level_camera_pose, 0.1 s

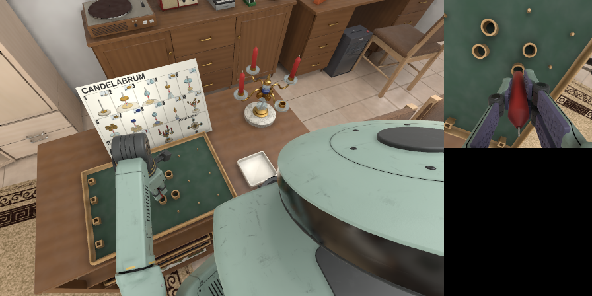R -197 663 272, 0 100 0, 78 0 -62, 17. Base. Camera 763, 1 83 55, 100 -2 0
R451666318500600500578500438017 B500500500

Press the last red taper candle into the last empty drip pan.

R451666318500600500578500438012
